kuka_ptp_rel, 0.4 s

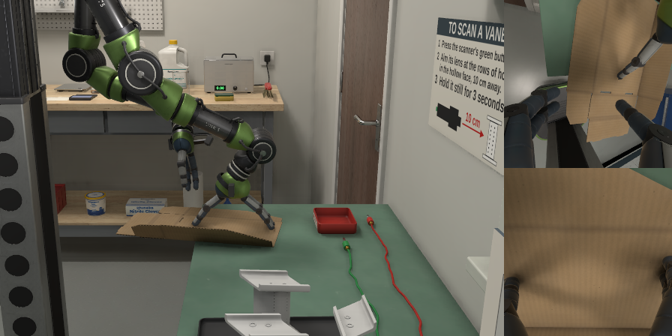R joints -5 18 45 10 -101 13, 452 -170 820, 0 1 -100, 98 -17 0, 126, tips 0 -100 129, 12 100 130, -12 100 130. L joints -21 -14 88 67 -68 72, 337 -27 900, 9 -41 -91, -20 -90 38, 80, tips 0 49 145, 12 -48 147, -12 -48 147. Torso joints 836. Base. Camera 345 -1570 1397, 11 95 -28, 99 -11 0

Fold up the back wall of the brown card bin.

R: PTP_REL {A1 -0.12, A2 0.18, A3 -2.21, A4 0.02, A5 1.97, A6 -0.25}
R: SET_thumb({thumb_x 0.0, thumb_y -2.8, thumb_z -1.7})
R: SET_index({index_x 0.0, index_y 2.0, index_z -0.8})
R: SET_middle({middle_x 0.0, middle_y 1.0, middle_z -0.8})
L: PTP_REL {A1 0.17, A2 1.43, A3 -1.42, A4 -0.30, A5 -2.71, A6 -1.14}
L: GRIP(80.5)
SET_base({forward 0.3, left 0.2, turn_left 0.05})
